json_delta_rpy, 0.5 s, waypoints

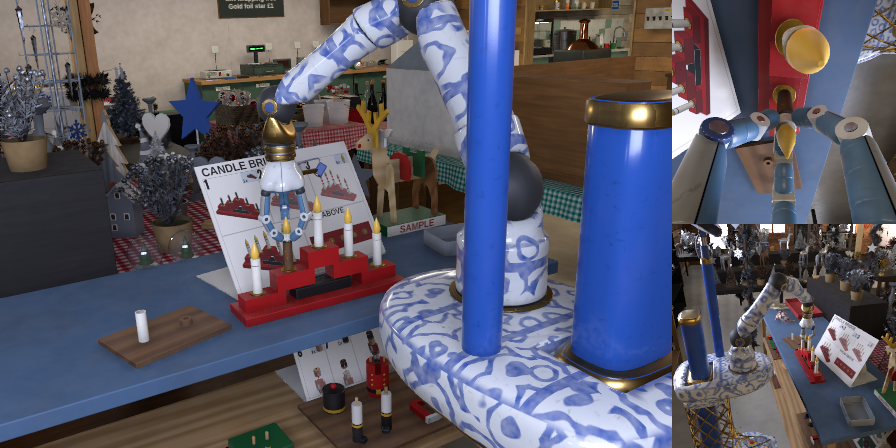R 474 172 157, -2 -1 -100, -90 44 1, 13, tips 0 -13 146, 14 9 146, -12 7 146. Base. Camera -634 700 547, 83 -48 -29, -51 -86 -3

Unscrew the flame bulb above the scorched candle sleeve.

{"arm": {"position": {"x": -0.4, "y": -0.7, "z": 1.6}, "rotation": {"roll": 0.7, "pitch": 0.0, "yaw": 14.4}, "grip": 0.12, "thumb": {"thumb_x": 0.0, "thumb_y": -2.2, "thumb_z": 0.1}, "index": {"index_x": 2.8, "index_y": 0.8, "index_z": 0.5}, "middle": {"middle_x": -2.3, "middle_y": 0.8, "middle_z": 0.6}}, "base": {"forward": 0.0, "left": 0.1, "turn_left": 0.0}}
